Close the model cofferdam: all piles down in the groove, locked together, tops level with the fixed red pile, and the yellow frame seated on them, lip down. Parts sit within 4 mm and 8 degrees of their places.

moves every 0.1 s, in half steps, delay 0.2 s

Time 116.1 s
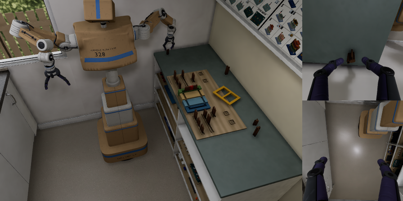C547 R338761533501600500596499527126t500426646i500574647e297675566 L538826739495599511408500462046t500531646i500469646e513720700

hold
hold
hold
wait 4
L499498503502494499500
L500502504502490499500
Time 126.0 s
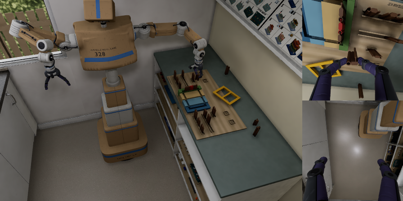C547 R338762533500600500596499527126t500426646i500574647e297674565 L593806608513599505458501591022t500519646i500481646e555720643

L503496477
hold
hold
hold
L497498502500502500500
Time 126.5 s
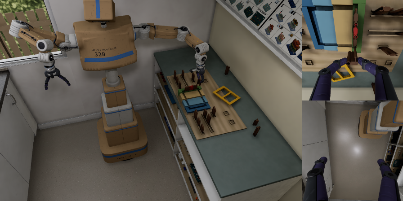C547 R338762533500600500596499527126t500426646i500574647e297674565 L594806597514599504470500595022t500519646i500481646e555723634

hold
hold
hold
hold
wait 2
L497496502498500501500
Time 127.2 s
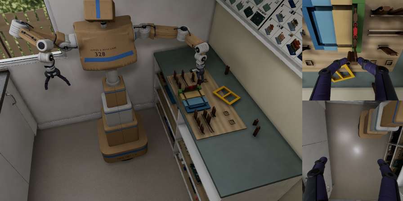C547 R338762533500600500596499527126t500426646i500574647e297674565 L594806597514599504471500596022t500519646i500481646e555723634

L498496504498500504500
L498498504498500504500
hold
L497500502
L497502502
L497502502
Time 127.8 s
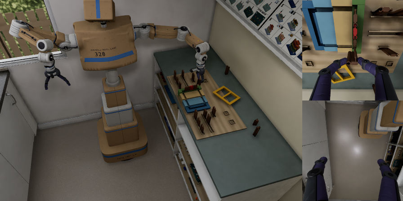C547 R338762533500600500596499527126t500426646i500574647e297674565 L594806597512599502471501596022t500519646i500481646e555723634

L497502502
L498502504
L498502501
L498504501
L497506502
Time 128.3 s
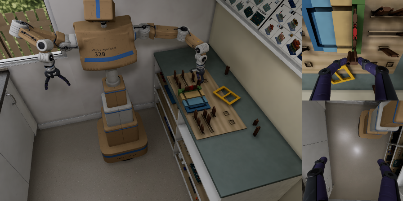C547 R338762533500600501596499527126t500426646i500574647e297674565 L594808598512599503471501596022t500519646i500481646e555723634

L497508502
L498508501
L498508501
L497508502
L497508502
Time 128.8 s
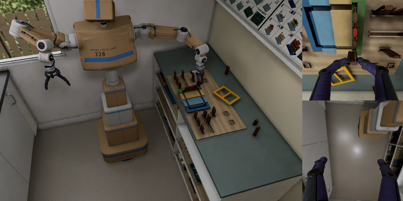C547 R338762533500600500596499527126t500426646i500574647e297674565 L594811598512599503471501596022t500519646i500481646e555724633

L498508501
L498508501
L497506502
L497506502
L497508502
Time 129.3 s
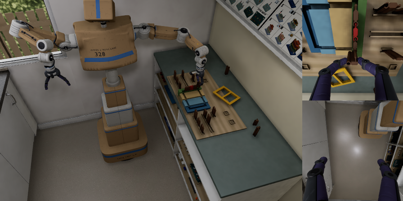C547 R338762533500600500596499527126t500426646i500574647e297674565 L595814597512599503471501596022t500519646i500481646e555725633

L497508502
L497508502
L498508501
L498508501
L497508502
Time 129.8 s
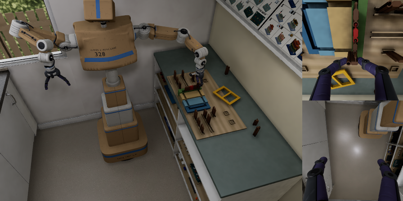C547 R338762533500600500596499527126t500426646i500574647e297674565 L594817598512599503471501596022t500519646i500481646e555726632

L497508502
L496506500
L497506499
L498504501
L499502503
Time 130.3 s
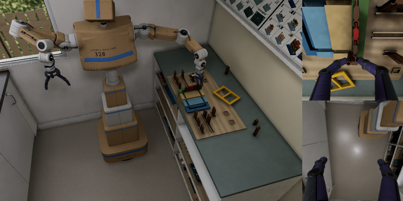C547 R338762533500600500596499527126t500426646i500574647e297674565 L594820597512599503471501596022t500519646i500481646e555728631

L498500504
L497500502
hold
L498498501
L498500501
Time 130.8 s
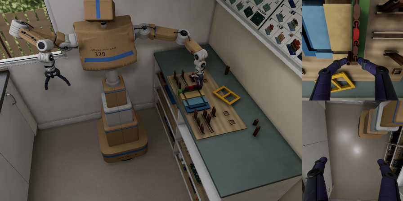C547 R338762533500600500596499527126t500426646i500574647e297674565 L594821598512599503471501596022t500519646i500481646e555728631

hold
hold
Lt500489496i500518493
Lt500491497i500515495
hold
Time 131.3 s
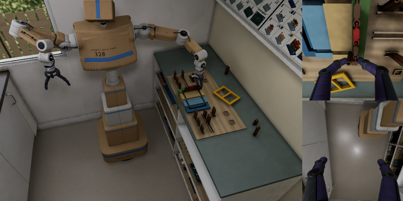C547 R338762533501600500596499527126t500426646i500574647e297674565 L594822597512599503471501596022t500519646i500481646e555729630

Li500514495
Lt500495498i500508497
Lt500499500i500501500
Lt500502500i500498500
Lt500504500i500496500
Lt500508500i500493500
Lt500508500i500493500
Lt500505500i500495500
Li500498500
hold
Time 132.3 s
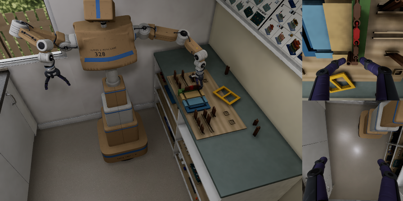C547 R338762533500600501596499527126t500426646i500574647e297674565 L594822597512599503471501596037t500527646i500474647e555729630

hold
L497494502
L497486502
L497476502
L497466502
L497462502
L497460502
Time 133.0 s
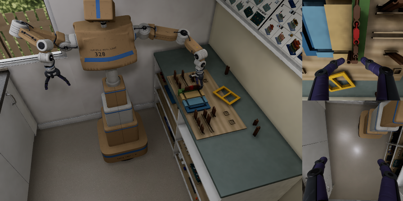C547 R338762533500600500596499527126t500426646i500574647e297674565 L594820597512599502471501596040t500529646i500472647e555728631

L498466504
hold
hold
hold
hold
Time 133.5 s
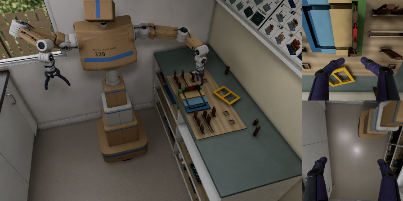C547 R338762533500600500596499527126t500426646i500574647e297674565 L594812598512599502471501596040t500529646i500472647e555725634

hold
L497496502
L495496503
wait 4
L498496504
L496496505 B502500500
L497496506
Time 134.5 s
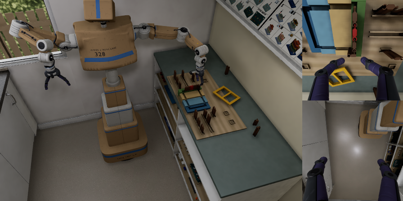C547 R338762533500600500596499527126t500426646i500574647e297674565 L594812598512599503471501596040t500529646i500472647e555725634

L497496506 B503500500
L494496510 B504500500
L494496510 B505500500
L495496512 B506500500
L495496515 B506500500
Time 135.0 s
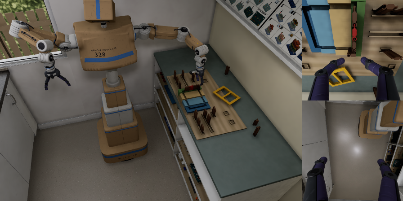C547 R339762531500600500596499527126t500426646i500574647e297674564 L594812598512599503471501596040t500529646i500472647e556724634

L494498517 B507500500
L492498518 B508500500
L492496518 B509500500
L492496518 B510500500
L493496520 B510500500
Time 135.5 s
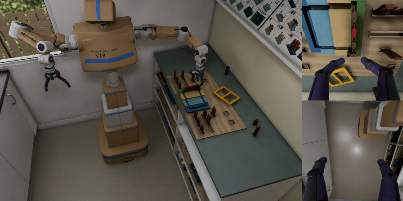C547 R340761528500600500596499527126t500426646i500574647e299674560 L594812598512599503471501596040t500529646i500472647e557722634

L493496523 B510500500
L491496524 B511500500
L490496527 B512500500
L489496525 B513500500
L490496527e496496525 B514500500
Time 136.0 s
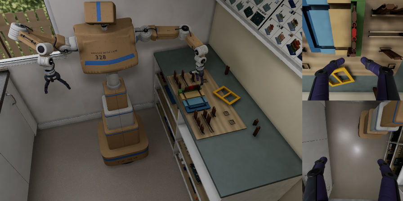C547 R341761523500600500596499527126t500426646i500574647e300674555 L594812598512599503471501596040t500529646i500472647e557721634

L491498528 B514500500
L491496528 B514500500
L490494534 B515500500
L489498532 B515500500
L489498529 B515500500
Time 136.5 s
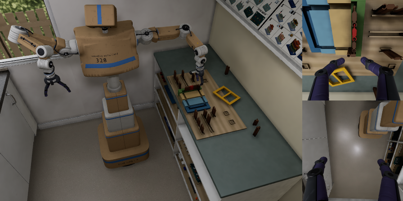C547 R343761516500600500596499527126t500426646i500574647e302675549 L594812598512599503471501596040t500529646i500472647e558718634

L490496534e493486523 B517500500
L490496534e492488526 B517500500
L489496532 B517500500
L490496534e490494527 B517500500
L487498538 B517500500
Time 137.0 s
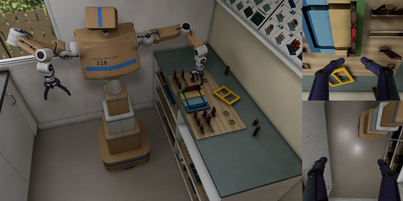C547 R345761508500600500596499527126t500426646i500574647e304675541 L594812598512599503471501596040t500529646i500472647e558714632

L488498535 B517500500
L489496537 B518500501
L489496537 B518500501
L488496535 B518500500
L489496537 B518500500
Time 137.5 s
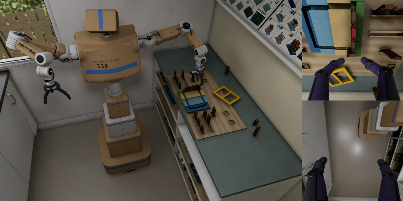C547 R348761499500600500596499528126t500426646i500574647e307675532 L594812599512599503471501596040t500529646i500472647e558712630

L487496538 B518500500
L487496538 B518500500
L489498537 B518500500
L490498534 B518500500
L488496535 B518500500
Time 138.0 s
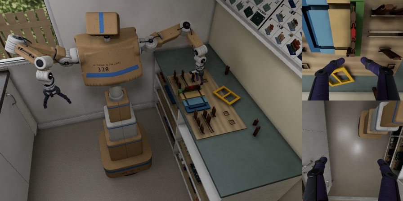C547 R350761490500600500596499528126t500426646i500574647e309675523 L594812599512599503471501596040t500529646i500472647e557708627

L488496535 B517500500
L488498535 B517500500
L490496534 B517500500
L489496537e483496522 B517500500
L489496532 B516500500
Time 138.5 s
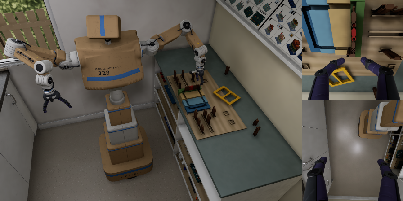C547 R353762481500600501596499528126t500426646i500574647e312675514 L594812598512599503471501596040t500529646i500472647e555705623

L489498532 B516500500
L489498532 B516500500
L490496531 B515500500
L491496528 B515500500
L491496528 B514500500
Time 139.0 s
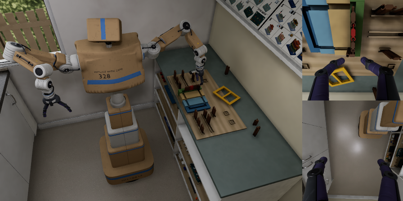C547 R355761472500600500596499528126t500426646i500574647e314675505 L594812599512599503471501596040t500529646i500472647e554704619

L491498528 B514500500
L491498528 B513500500
L492496526 B513500500
L491496524 B512500500
L491498524 B511500500
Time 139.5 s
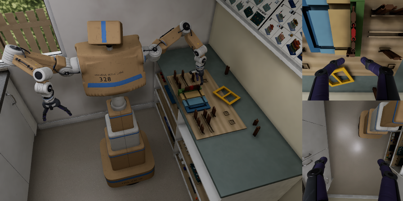C547 R357762465500600501596499528126t500426646i500574647e316675498 L594812599512599503471501596040t500529646i500472647e552702615

L493498523 B511500500
L493498520 B510500500
L494496517 B509500500
L492496518 B508500500
L494496517 B508500500
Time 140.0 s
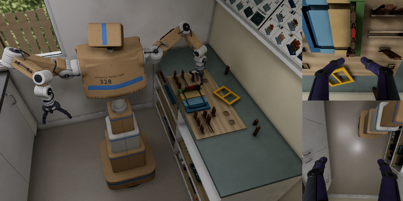C547 R358762459500600501596499528126t500426646i500574647e317675492 L594812599512599503471501596040t500529646i500472647e551701611

L495498515 B507500500
L495498512 B507500500
L495498512 B506500500
L494496510 B505500500
L496496509 B503500500
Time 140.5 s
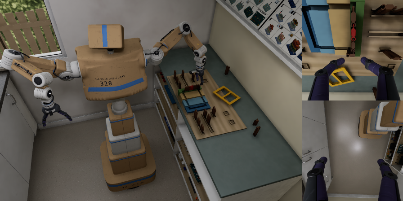C547 R360761455500600500596499528126t500426646i500574647e319675488 L594812598512599502471501596040t500529646i500472647e551701608

L495498508 B503500500
L497498506
hold
B501500500
hold
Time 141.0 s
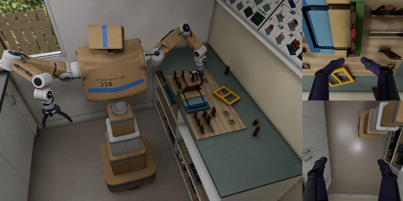C547 R360762454500600500596499528126t500426646i500574647e319675487 L594812599512599503471501596040t500529646i500472647e551701607

hold
hold
hold
R498500501 L498496501
R498506501e505500504 Le496502500
R498516501e507504508 Le494504501
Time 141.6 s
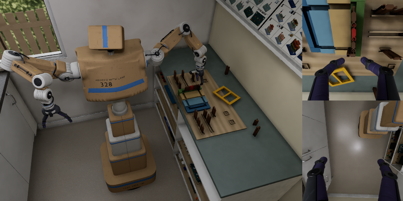C547 R360762453500600500596499528126t500426646i500574647e319675486 L594812598512599503471501596040t500529646i500472647e551701607

R498524501e507514508 Le491508501
R497528499e506522506 Le489510502
R497532499e506528506 Le487512501
R497536502e505530504 Le486512499
R498538501e505532504 Le486512499
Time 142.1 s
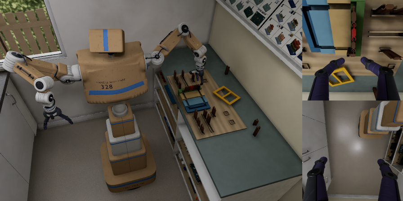C547 R360768453500600500596499528126t500426646i500574647e321678487 L594812598512599503471501596040t500529646i500472647e549702607

R498532501e505530504 Le487512498
R498530501e502528503 Le487512498
R498524501e504522502 Le492510498
R497518499
R497510499e504506502 L498500501e497506499
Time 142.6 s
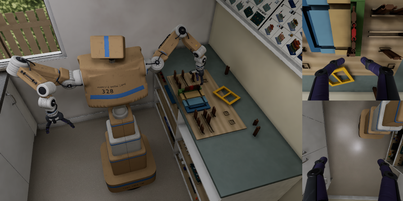C547 R360777453500600500596499528126t500426646i500574647e322686488 L594812599512599503471501596040t500529646i500472647e545706607

R498504501 L498500501
hold
hold
hold
hold
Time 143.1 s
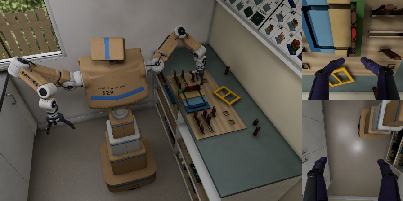C547 R360779453500600500596499528126t500426646i500574647e322687489 L594812598512599502471501596040t500529646i500472647e544707607

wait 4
L492498502500508500500t500496500i500505500
L485498506501516502500
L478496510501526502500t500495500
L473496514499532503500t500495499i500507498
L472498512499534503500t500499500i500501500
L470498513499534503500
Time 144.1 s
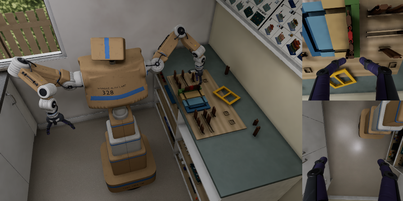C547 R360779453500600500596499528126t500426646i500574647e322687489 L592812600511599502481500598032t500525646i500476647e543706607

L472498512501536502500
L472498512501536502500
L472498512500536504500
L472498512500534504500
L472498512501534502500
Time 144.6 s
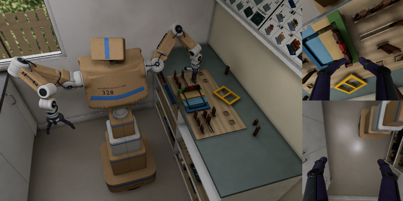C547 R360779453500600500596499528126t500426646i500574647e322687489 L584812603509600498517500599029t500524646i500478646e538702609

L470498513501534502500e494480490
L470498513501536502500e502474480
L470498513502536503500e507476480
L472498512502534503500e504480484
L474500511501534502500e503484485
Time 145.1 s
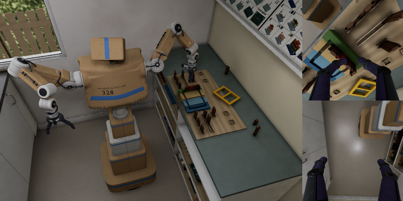C547 R360779453501600500596499528126t500426646i500574647e322687489 L577812606506600497548500588029t500524646i500477646e537697606

L474498511501534502500
L472496512501534502500e504484486
L471498510501534502500
L472498512503536501500e505488485
L472500512503536501500e509488481
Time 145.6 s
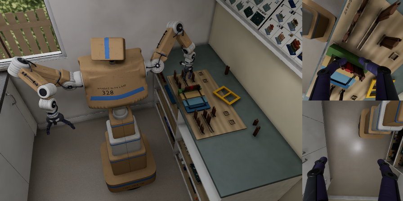C547 R360779453500600500596499528126t500426646i500574647e322687489 L571812608503600497570500571029t500524646i500477646e537694603

L472500512501536502500e515488477
L472502512502534503500e517492478
L472504512504534502500e520496479
L472516512503534501500e526506485
L476528510501530502500e532520491
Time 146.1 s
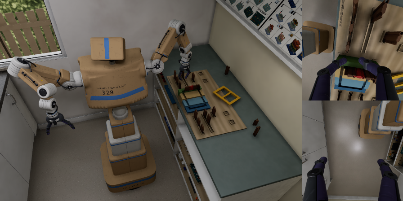C547 R360779453501600500596499528126t500426646i500574647e322687489 L564813610501600498589500545029t500524646i500477646e540691598

L486536508501518502500
L495536503500506500500
L498522501
hold
hold
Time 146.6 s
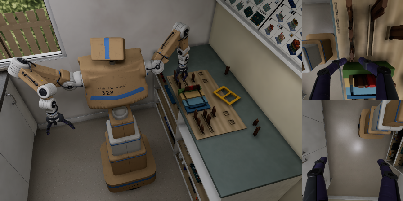C547 R360779453501600500596499528126t500426646i500574647e322687489 L559821612499600500597501525029t500524646i500477646e547696597

hold
hold
hold
L500498500
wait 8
L499504503500502500500
L496510505500504500500
L496516505
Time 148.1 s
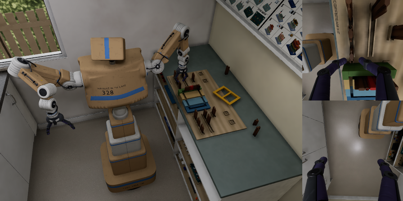C547 R360779453501600500596499528126t500426646i500574647e322687489 L559822612499600500597501525029t500524646i500477646e547697598

L497518502
L498518501
L498518501
L498514501
L500508500
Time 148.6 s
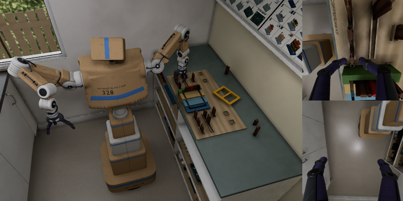C547 R360779454501600500596499528126t500426646i500574647e322687489 L559826613499600500597501524029t500524646i500477646e548701600

hold
hold
hold
Lt500496500i500505500
hold
Lt500496500
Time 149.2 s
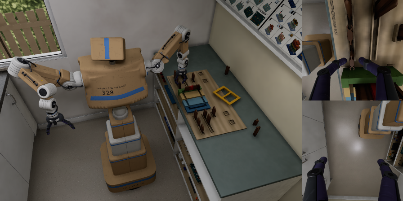C547 R360779453501600500596499528126t500426646i500574647e322687489 L559828613499600500597501524029t500524646i500477646e549703600

Lt500496500i500505500
Lt500496500i500505500
Lt500496500i500505500
Lt500496500i500505500
Lt500496500i500505500
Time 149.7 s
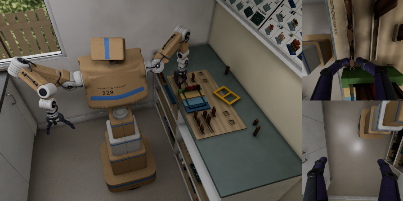C547 R360779453501600500596499528126t500426646i500574647e322687489 L559828613499600500597501524015t500517646i500485647e549703600

Lt500496500i500505500
Lt500497499i500506498
Lt500489495i500517491
Lt500482491i500528484
Lt500480489i500529482
Lt500480489i500529483
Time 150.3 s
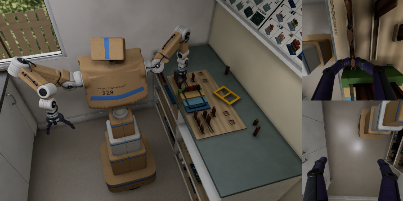C547 R360779453501600500596499528126t500426646i500574647e322687489 L559828613499600500597501524007t500513646i500489647e549703600

Lt500480490
hold
hold
hold
L497476499
L499452498
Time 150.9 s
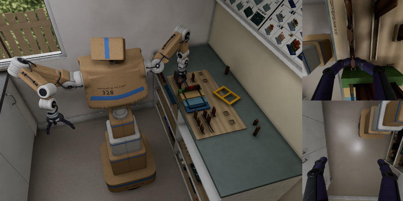C547 R360779453501600500596499528126t500426646i500574647e322687489 L559828613499600500597501524005t500512645i500490646e549703600

L500430500
L500416500e487434450
L502410496e502436425
L514414489e514450413
L540438477e527474417
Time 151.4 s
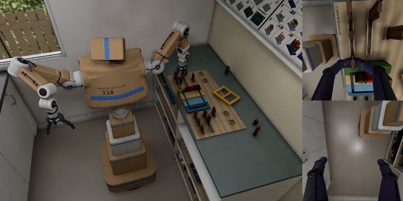C547 R360779454500600500596499528126t500426646i500574647e323687489 L559813613499600500597500524005t500512645i500490646e546692594

L563464465
L577488457
L579496456
L579500453499498498500
L578502454
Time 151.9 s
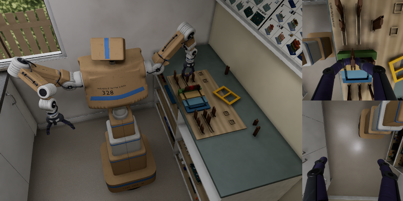C547 R360779453501600500596499528126t500426646i500574647e322687489 L575802603499600500597501524005t500512645i500490646e553686574

L577502453
L574502456
L560502464
L541500476
L520498491
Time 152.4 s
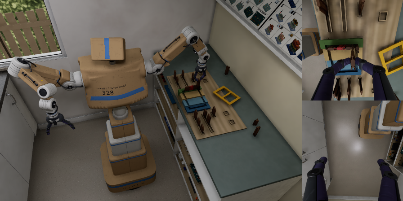C547 R360779453501600501596499528126t500426646i500574647e322687489 L594803592499600500597501525005t500512645i500490646e558690570

hold
hold
hold
hold
hold
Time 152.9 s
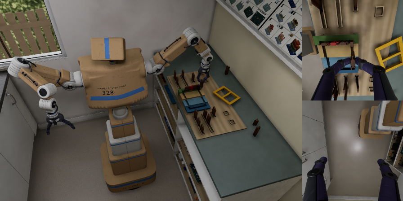C547 R360779453500600500596499528126t500426646i500574647e322687489 L598803590500600500597500525005t500512645i500490646e559691569

L497496502
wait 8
L497498502
L495498503
L493498504497500499500
L496498505
L498500504
L498502501
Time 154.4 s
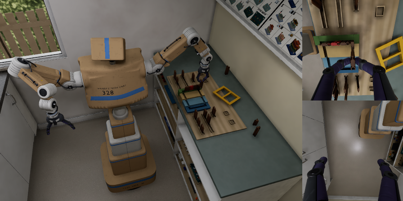C547 R360779453500600501596499528126t500426646i500574647e322687489 L597803590500600499597500525005t500512645i500490646e559691570

L497502499
L497502502
L497504502
L499504503
L499504503
